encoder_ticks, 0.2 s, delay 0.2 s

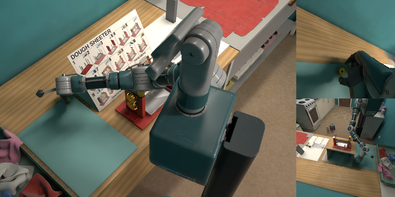R joints 43 19 -48 60 5 -74 78, 671 -197 52, 0 0 -100, 71 -70 0, 29, tips 15 16 124, 15 77 126, 6 43 74, -10 41 66, -21 39 60. Torso joints 843. Base. Camera -39 460 1220, 25 -55 -80, -91 -41 0
2539,2265,1504,2733,2110,1206,2936,29,15,16,124,15,77,126,6,43,74,-10,41,66,-21,39,60,843,0,0,2048

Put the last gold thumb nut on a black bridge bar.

2531,2256,1502,2695,2100,1243,2943,29,15,16,124,15,77,126,7,44,74,-10,41,66,-21,39,60,843,0,0,2048
